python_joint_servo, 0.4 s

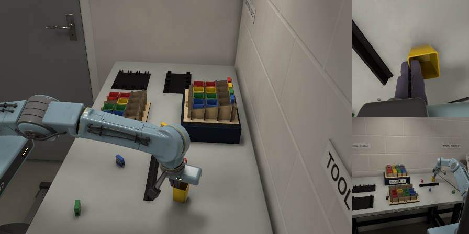R joints 22 68 31 39 -40 90 -105, 765 -114 56, 8 25 -97, 95 -30 0, 2. Torso joints 489. Base. Camera 782 -785 731, -2 83 -55, 100 4 2
arm.servo_j([0.381, 1.181, 0.533, 0.675, -0.699, 1.563, -1.839])
arm.gripper.move(0.002)
torso.move(0.489)
base.move(0.000, 0.000, 0.000)

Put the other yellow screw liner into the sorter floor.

arm.servo_j([0.376, 1.153, 0.528, 0.671, -0.705, 1.600, -1.852])
arm.gripper.move(0.000)
